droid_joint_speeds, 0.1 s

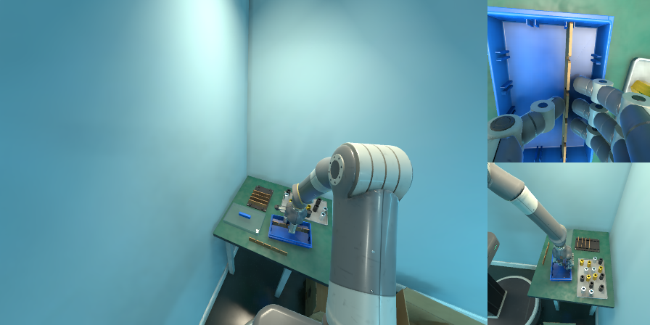R joints -10 34 1 116 -10 28 3, 558 99 843, 10 1 -100, 99 5 10, 8, tips 0 -17 176, 30 14 178, 0 14 178, -30 14 178. Torso joints 755. Base. Camera 22 184 1637, 75 25 -62, 32 -95 0

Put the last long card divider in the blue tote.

[0.00, -0.23, 0.01, 0.04, -0.04, 0.22, -0.06, 0.93, 0.000, -0.011, 0.000, 0.000, 0.013, 0.001, 0.000, 0.013, 0.001, 0.000, 0.011, 0.000, -0.001, 0.000, 0.000, 0.00]
